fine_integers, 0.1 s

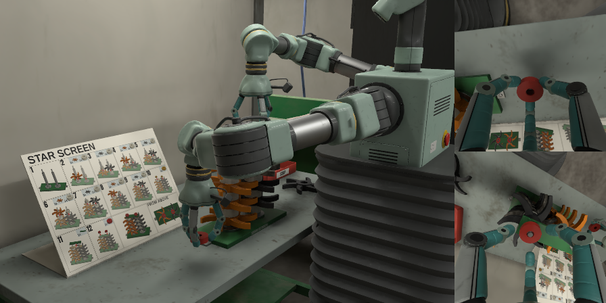R 401 115 1064, 0 0 -100, 9 100 0, 59, tips 0 -38 147, 33 19 147, -33 19 147. L 346 424 849, -1 0 -100, -41 91 0, 36, tips 0 25 146, 23 -13 146, -23 -14 146. Base. Camera -348 1234 1331, 59 -77 -25, -80 -61 1
40089,11512,106418,1411,31379,-22,5930,0,-3758,14671,3273,1864,14650,-3274,1868,14650,34634,42432,84905,6582,-30651,36,3650,0,2520,14602,2303,-1293,14573,-2343,-1368,14590,0,0,0

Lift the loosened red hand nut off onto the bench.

40089,11487,106450,1402,31379,-28,5960,0,-3757,14676,3275,1894,14670,-3275,1894,14670,34585,42407,80138,6533,-30690,49,2202,0,471,13619,-216,175,13178,225,162,13108,13,24,2
